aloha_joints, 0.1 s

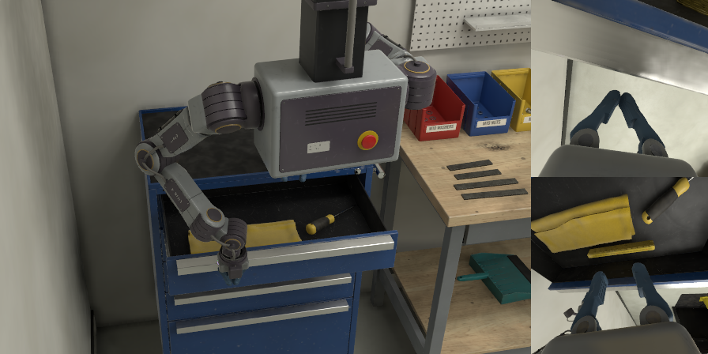R joints 94 1 44 90 35 -18 3, 304 -28 207, -25 17 -95, -6 -99 -15, 36. L joints 44 34 21 113 -38 65 -76, 60 208 85, 20 -1 -98, -7 -100 0, 0. Torso joints 740. Base. Camera -1368 526 1363, 80 -23 -55, -27 -96 1
[0.765, 0.592, 0.365, 1.978, -0.660, 1.129, -1.321, 0.00, 1.632, 0.025, 0.771, 1.564, 0.605, -0.321, 0.048, 0.50, 0.740, 0.000, 0.000, 0.000]

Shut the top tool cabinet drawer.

[0.798, 0.667, 0.480, 1.988, -0.466, 1.091, -1.266, 0.01, 1.632, 0.025, 0.771, 1.563, 0.605, -0.322, 0.047, 0.50, 0.740, 0.000, 0.000, 0.000]
